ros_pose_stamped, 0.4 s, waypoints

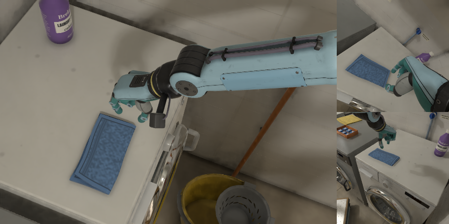R 800 97 1001, 1 0 -100, 71 71 1, 23, tips 15 20 124, 15 73 126, 6 43 74, -10 41 66, -21 39 60. Camera 391 271 1754, 43 -29 -85, -41 -90 10
pose: {position: {x: 0.7998, y: 0.0972, z: 1.0015}, orientation: {x: 0.382, y: 0.924, z: 0.002, w: 0.003}}
gripper: {position: 0.0232}
thumb: {thumb_x: 0.0148, thumb_y: 0.0200, thumb_z: 0.1243}
index: {index_x: 0.0149, index_y: 0.0733, index_z: 0.1256}
middle: {middle_x: 0.0065, middle_y: 0.0431, middle_z: 0.0739}
ring: {ring_x: -0.0098, ring_y: 0.0406, ring_z: 0.0657}
little: {little_x: -0.0214, little_y: 0.0393, little_z: 0.0596}

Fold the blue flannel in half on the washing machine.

pose: {position: {x: 0.7982, y: 0.0966, z: 1.0022}, orientation: {x: 0.382, y: 0.924, z: 0.002, w: 0.001}}
thumb: {thumb_x: 0.0148, thumb_y: 0.0199, thumb_z: 0.1240}
index: {index_x: 0.0147, index_y: 0.0738, index_z: 0.1256}
middle: {middle_x: 0.0064, middle_y: 0.0431, middle_z: 0.0739}
ring: {ring_x: -0.0098, ring_y: 0.0400, ring_z: 0.0660}
little: {little_x: -0.0217, little_y: 0.0395, little_z: 0.0590}
